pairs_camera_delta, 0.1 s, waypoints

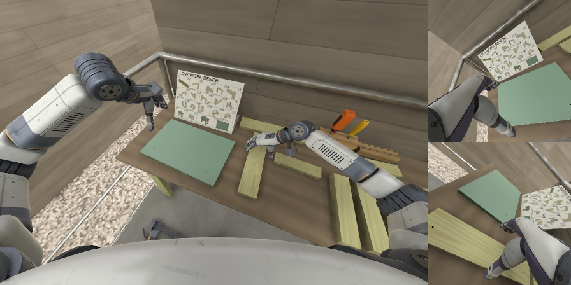R 220 52 698, 0 62 79, -91 -33 26, 96, tips 15 -12 123, 21 106 124, 4 106 125, -13 107 122, -28 104 102. L -201 -95 515, 0 61 79, -17 78 -60, 96, tips 15 12 123, 21 -106 124, 4 -106 125, -13 -107 122, -28 -104 102. Base. Head 0 52. Camera 683, 0 -62 -79

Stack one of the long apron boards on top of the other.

R: position x=-4 y=+13 z=+23 rotation rx=+0.0 ry=-2.2 rz=-2.8 thumb thumb_x=+0 thumb_y=+0 thumb_z=+0 | L: position x=-40 y=+43 z=+14 rotation rx=-0.5 ry=+1.2 rz=+1.6 | base forward=+0 left=+0 turn_left=+0.0 | head pan=-0.1 tilt=+0.0
